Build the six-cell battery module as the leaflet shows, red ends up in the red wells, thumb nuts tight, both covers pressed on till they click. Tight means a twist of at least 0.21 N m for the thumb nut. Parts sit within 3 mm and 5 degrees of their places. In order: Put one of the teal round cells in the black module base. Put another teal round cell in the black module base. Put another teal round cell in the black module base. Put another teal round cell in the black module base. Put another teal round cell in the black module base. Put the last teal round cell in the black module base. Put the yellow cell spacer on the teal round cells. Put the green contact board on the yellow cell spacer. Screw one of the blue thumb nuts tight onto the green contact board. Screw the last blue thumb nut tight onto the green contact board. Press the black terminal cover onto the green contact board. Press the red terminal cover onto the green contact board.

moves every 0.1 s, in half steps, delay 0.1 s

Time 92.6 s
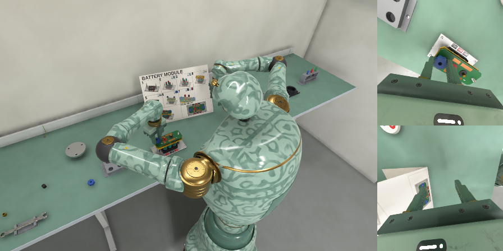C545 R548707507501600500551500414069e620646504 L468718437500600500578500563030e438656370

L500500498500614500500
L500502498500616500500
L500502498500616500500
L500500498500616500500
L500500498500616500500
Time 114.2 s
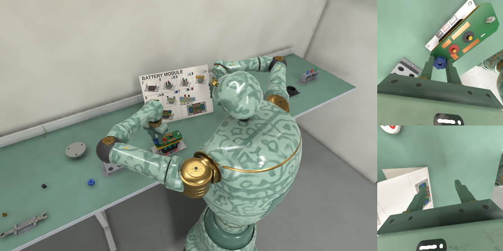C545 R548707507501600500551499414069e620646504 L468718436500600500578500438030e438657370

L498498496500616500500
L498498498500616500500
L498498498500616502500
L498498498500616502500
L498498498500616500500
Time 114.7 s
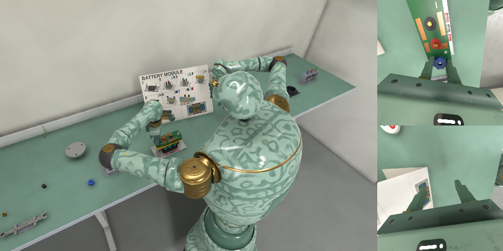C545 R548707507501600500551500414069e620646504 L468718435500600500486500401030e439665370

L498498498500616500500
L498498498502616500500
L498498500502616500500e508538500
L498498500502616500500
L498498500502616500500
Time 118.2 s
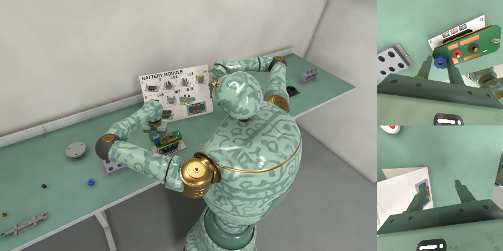C545 R548707507501600500551500414069e620646504 L468718436500600500599500511039e439649371

L500498498500386500500
L500500498500392500500
L500500498500432500500
L500498500500474500500
hold
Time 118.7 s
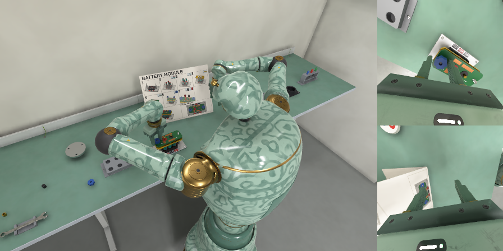C545 R548707507501600500551500414069e620646504 L468718437500600500560500580039e440644372

L502500500502500500479
hold
L500498498500502500500
hold
hold
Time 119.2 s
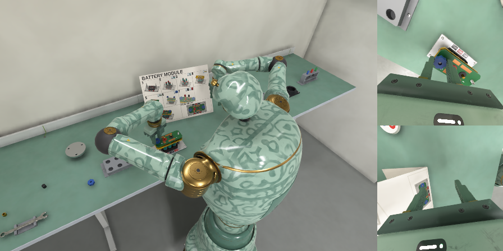C545 R548707507501600500551500414069e620646504 L468718437500600500560500580030e440644372

hold
L500498498500546500500
L500498498500592500500
L500498498500612500500
L500498498500614500500
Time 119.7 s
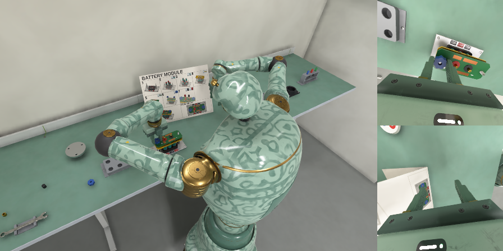C545 R548707507501600500551499414069e620646504 L468718437500600500592500540030e439649371

L500498498500614500500
L500498498500612500500
L500498498500614500500
L500498498500614500500
L500498498500614500500
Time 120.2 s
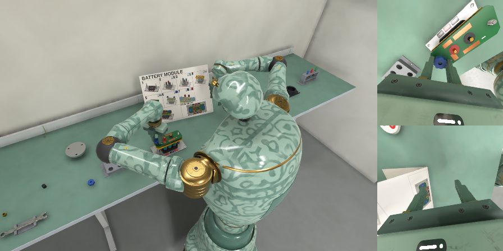C545 R548707507501600500551500414069e620646504 L468718436500600500582500442030e438656370

L500498498500614500500
L500498498500614500500
L500498498500614500500
L500498498500614500500
L500498498500614500500
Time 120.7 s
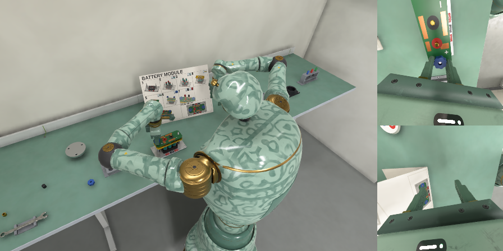C545 R548707507501600500551500414069e620646504 L467718435500600500493500400030e438664370

L500498498500614500500e504536500
L500498498500614500500
L500498500500616500500
L500498500502612500500
L500498500502586500500
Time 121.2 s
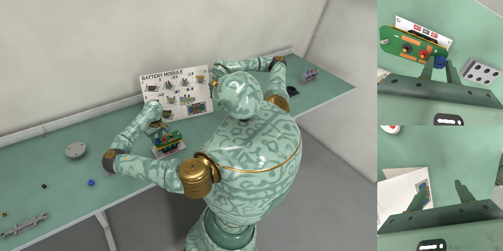C545 R548707507501600500551500414069e620646504 L467718436500600500412500453030e440672370

L500500500500492500500
hold
hold
hold
hold
L502500498500510500500
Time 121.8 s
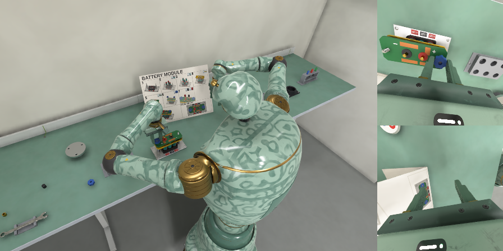C545 R548707507501600500551500414069e620646504 L466718436500600500413500451029e440672370

L502500498500520500500
L500500498500518500500
hold
hold
L500500500500504500514
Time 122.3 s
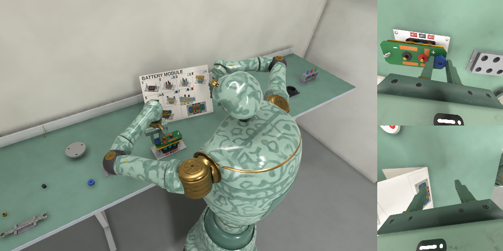C545 R548707507501600500551500414069e620646504 L466719436500600500409500458030e440672370

L500500500500504500513
L502498500500502500500
L502498498
L502496498
L500478498
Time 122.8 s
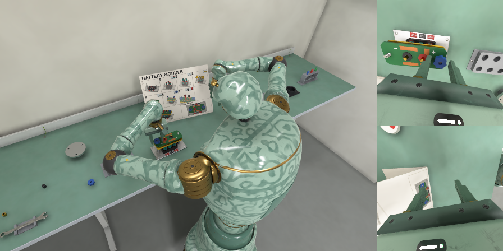C545 R548707507501600500551500414069e620646504 L467718436500600500408500460043e440672370

L496460496500496500527
L482456487500480500500
L463466473500460500500
L441480460500436500500
L424492448500420500500
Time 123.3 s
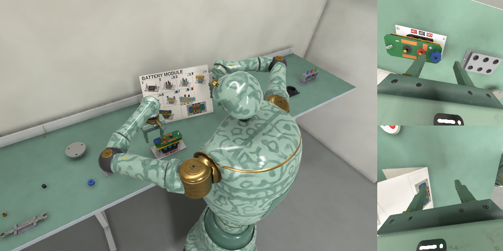C545 R548707507501600500551500414069e620646504 L461710432500600500418500442070e436664363

L418498445500412500500
L416498445500412500500
L416498447498412500500
L416498447498412500500
L416500445500412500500
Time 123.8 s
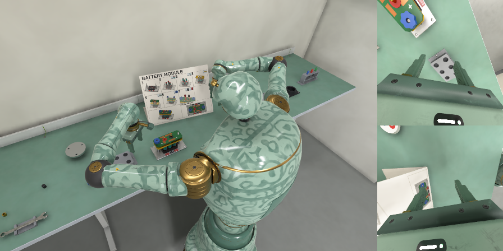C545 R548707507501600500551500414069e620646504 L440710418500600500484500401070e434659345

L418498445500412500500
L418498445500412500500
L416496445500412502500
L416498443498412502500
L418500443498412500500
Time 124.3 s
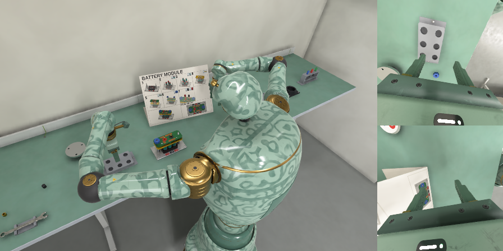C545 R548707507501600500551500414069e620646504 L419709404500600500560500420070e434657333

L418500445500412500500
L420502445500414502500
L426504448500416502500
L439510458500426502500
L455528469500450500500
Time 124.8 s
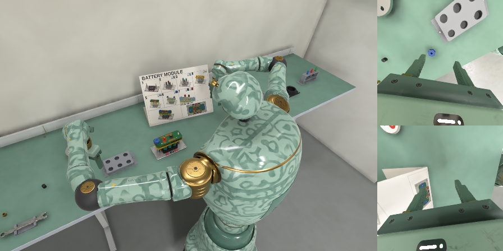C545 R548707507501600500551500414069e620646504 L399710391501600500599500486070e435656329

L471546481500476500500
L488554492
L496548498
L500528500
hold
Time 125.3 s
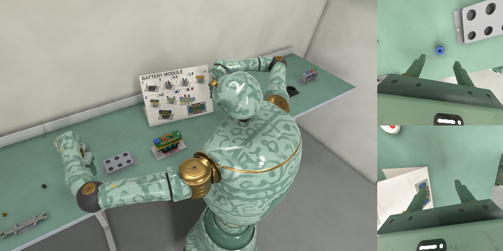C545 R548707507501600500551500414069e620646504 L393722388501600500600499503070e435660329

hold
hold
hold
L500526500500490500476
L500554500498480500500
L500566500498478500500
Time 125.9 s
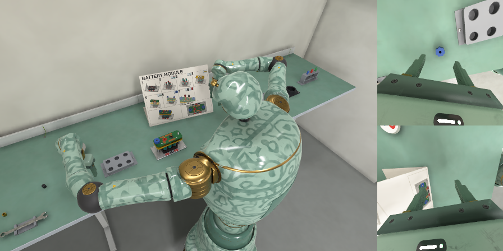C545 R548707507501600500551500414069e620646504 L393726388501600500600499507050e435662330

L500560500500484502500
L500550500502492502500
L502540500
L500524500
L500508498
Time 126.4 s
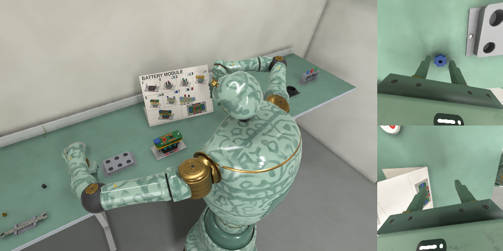C545 R548707507501600500551500414069e620646504 L393740388500600500599500516046e435667332

hold
hold
L500498500500500500473
hold
hold
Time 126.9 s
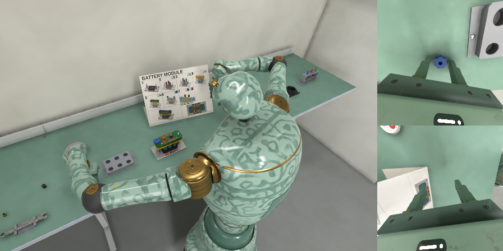C545 R548707507501600500551500414069e620646504 L393740388500600500599500516031e435667332

hold
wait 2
L502484500
L502464500
L500444498
L500432498
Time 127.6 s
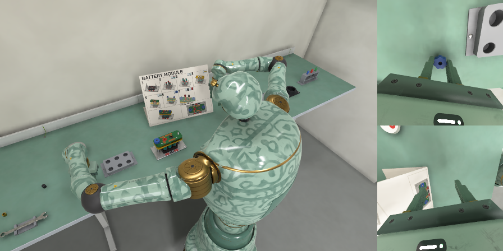C545 R548707507501600500551500414069e620646504 L393735388500600500599500517030e435665331

L500422500
L500420500
L500420500
L502422502e498464502
L502436502
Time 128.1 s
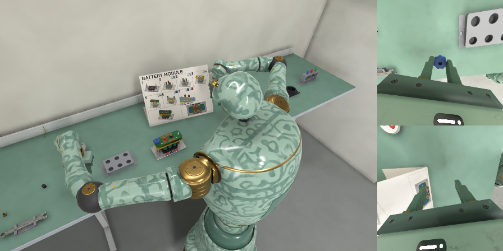C545 R548707507501600500551500414069e620646504 L393715388500600501599500516030e435657329

L502454500
L500478500
L500492500
hold
hold
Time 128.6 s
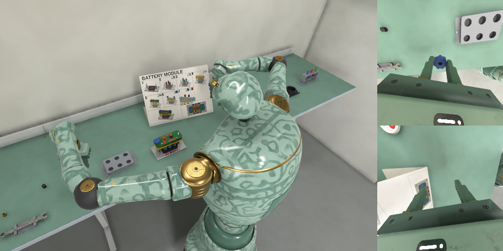C545 R548707507501600500551500414069e620646504 L393707388500600500599500516030e435654329

B500503496
B501511484
B503523467
B506535452
B507544440
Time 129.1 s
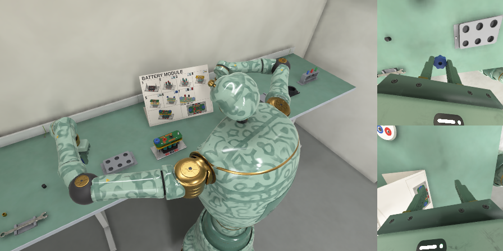C545 R553707503501600500543500410069e623646494 L388707398500600500600500508030e425654335

B508549432
B509550429
B508548432
B507543440
B505535452
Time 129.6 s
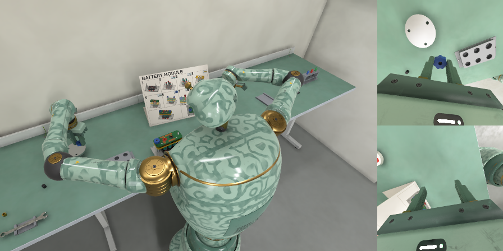C545 R562707489501600500520500402069e629646464 L377707426500600500599500484030e398654357

B503523468
B501511485
hold
hold
hold
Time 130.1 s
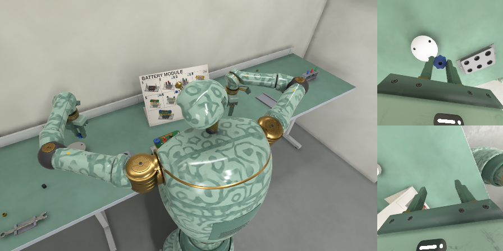C545 R564707486501600500515500401069e629646456 L376707434500600500598500478030e393654363

hold
L525500502500492500500
L556500508500482500500
L590500515500468500500
L615500519499460498500
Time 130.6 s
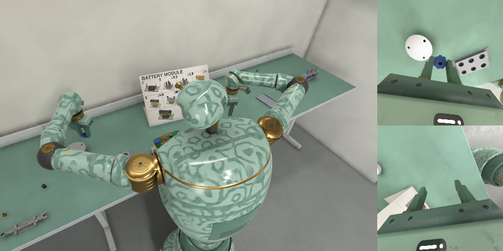C545 R564707486501600500515500401069e629646456 L386707435499600500600501491030e393654363

L631502521499454498500
L636502521499452498500
L638502520501452497500
L638500520501452497500
L639500522499452498500
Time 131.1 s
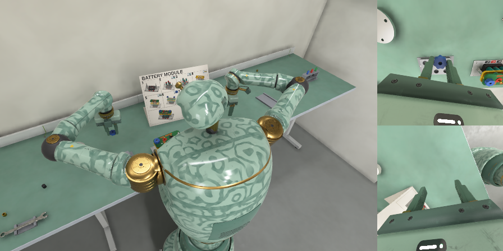C545 R564707486501600500515500401069e629646456 L421708441500600501594500533030e395650372

L639500522499452498500
L638502520499452498500
L638504520501452497500
L636504521502452499500
L637502523502452499500
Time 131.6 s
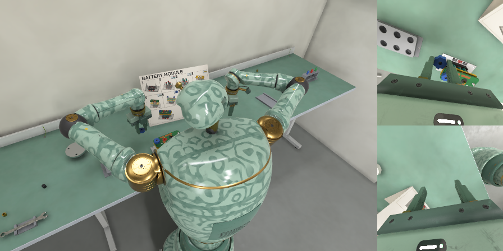C545 R564707486501600500515500401069e629646456 L456709447499600500572500570030e407643393

L639502524501452497500
L639500522501452497500
L631500521502454499500
L618504520502458499500
L583518514501472497500
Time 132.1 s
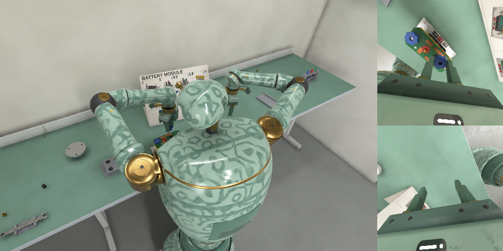C545 R564707486501600500515500401069e629646456 L489710452499600500538500593030e431636413

L544528507501486497500
L516522502
hold
hold
hold
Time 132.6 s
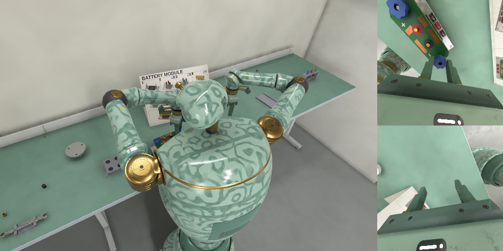C545 R564707486501600500515500401069e629646456 L495714453500600501532499595030e435638416

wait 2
L497500499
L497504497
L496508495
L498508496
L499510498
